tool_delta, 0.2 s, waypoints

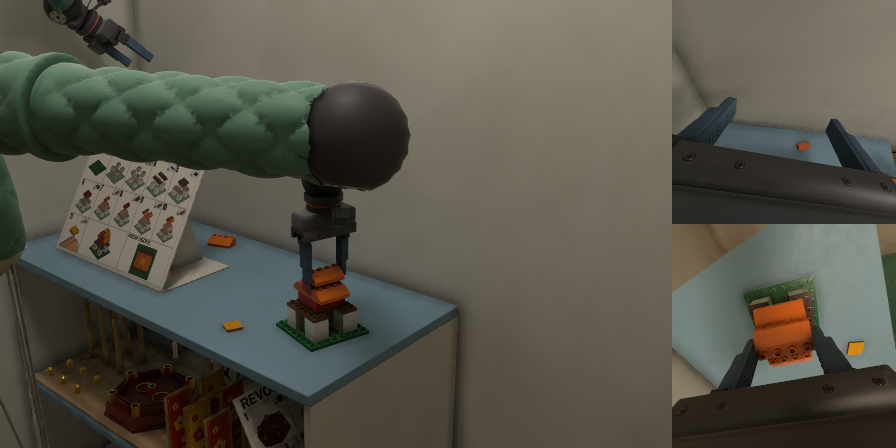R -26 521 1258, 0 100 0, -83 0 -56, 63. L -498 203 1883, 65 64 42, 65 -18 -74, 110. Base. Camera 643, 0 32 95, 100 1 0

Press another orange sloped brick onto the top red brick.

R500500507500500500490 L500500499 B500500500
